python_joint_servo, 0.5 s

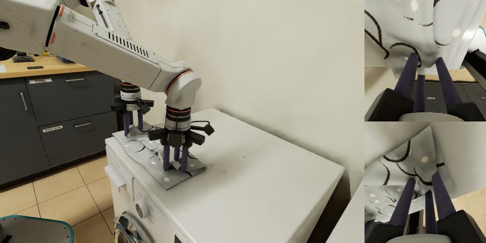R joints 111 -13 27 49 -1 -76 -8, 734 48 32, 0 1 -100, 88 -48 -1, 42. L joints 133 35 30 112 -47 -60 36, 551 220 32, 0 -1 -100, -49 -87 0, 42. Torso joints 693. Camera 777 -424 406, -6 90 -44, 99 10 6
right.servo_j([1.941, -0.234, 0.471, 0.851, -0.012, -1.333, -0.132])
right.gripper.move(0.042)
left.servo_j([2.326, 0.610, 0.521, 1.961, -0.825, -1.051, 0.633])
left.gripper.move(0.042)
torso.move(0.693)

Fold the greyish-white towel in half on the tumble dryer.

right.servo_j([1.955, -0.232, 0.474, 0.856, -0.005, -1.345, -0.127])
left.servo_j([2.343, 0.610, 0.523, 1.965, -0.807, -1.065, 0.632])
